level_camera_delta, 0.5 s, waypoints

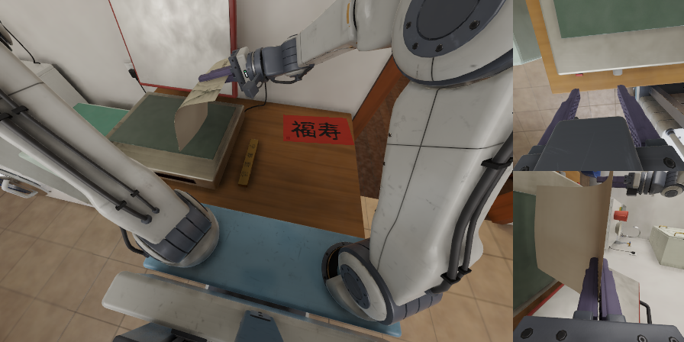R -138 257 450, -93 32 20, -31 -95 7, 2. L -513 373 348, 1 100 0, 97 -1 -22, 56. Camera 1335, 0 84 53, 100 0 0

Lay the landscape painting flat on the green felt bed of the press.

R286508580499500498498 L499500500500500501500
